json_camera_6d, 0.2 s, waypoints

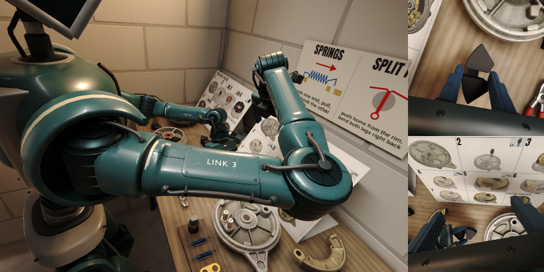R 214 -30 631, 26 64 72, 62 46 -64, 102. L 77 135 753, 16 97 20, -85 23 -47, 38. Base. Camera 1454, 7 -84 -54
{"right": {"position": [0.214, -0.030, 0.631], "rotation": [0.738, -0.614, 0.279, 0.621, 0.457, -0.636], "gripper": 0.102}, "left": {"position": [0.077, 0.135, 0.753], "rotation": [0.505, 0.091, -0.858, -0.849, 0.234, -0.474], "gripper": 0.038}, "base": [0.000, 0.000, 0.000]}

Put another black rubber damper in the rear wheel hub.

{"right": {"position": [0.214, -0.030, 0.631], "rotation": [0.738, -0.614, 0.279, 0.621, 0.457, -0.636], "gripper": 0.102}, "left": {"position": [0.069, 0.085, 0.739], "rotation": [0.579, 0.069, -0.813, -0.793, 0.280, -0.541], "gripper": 0.024}, "base": [0.000, 0.000, 0.000]}
